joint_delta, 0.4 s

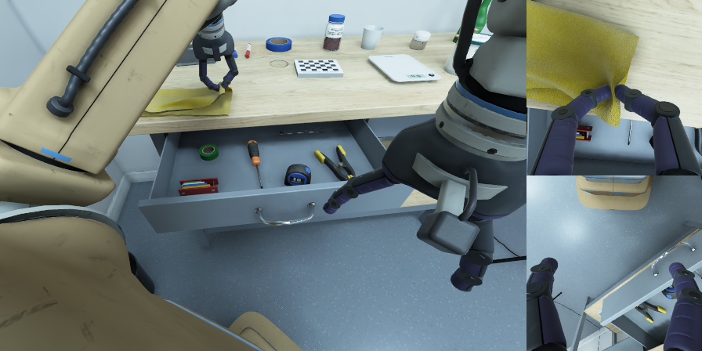R joints 139 -11 -89 87 -84 45 100, 284 12 258, 0 0 -100, 0 100 0, 126, tips 0 -74 146, 0 74 147. L joints 127 -6 106 77 67 26 -21, 489 505 217, 22 22 -95, 82 -56 6, 0, tips 0 7 145, 0 -9 146. Torso joints 375. Camera 98 51 496, 53 42 -74, 62 -79 0

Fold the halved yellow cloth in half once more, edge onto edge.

L504513525481498529577499t500476486i500535477
